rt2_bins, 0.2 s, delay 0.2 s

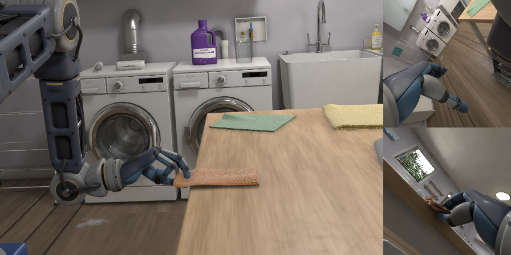R 644 -375 12, 0 -87 -50, 0 -50 87, 6, tips 13 28 104, 19 47 105, 5 48 105, -9 34 53. L 641 -41 215, 0 0 -100, -100 0 0, 81, tips 13 10 103, 18 -89 104, 3 -89 105, -11 -90 102. Camera -290 -481 318, 97 9 -22, 7 -100 -6

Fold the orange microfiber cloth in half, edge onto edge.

0 128 125 139 149 128 128 240 128 128 128 128 128 128 128 128 128 128 128 128 128 128 128 128 128 128 0 128 128 128 128 128 128 128 128 128 128 128 128
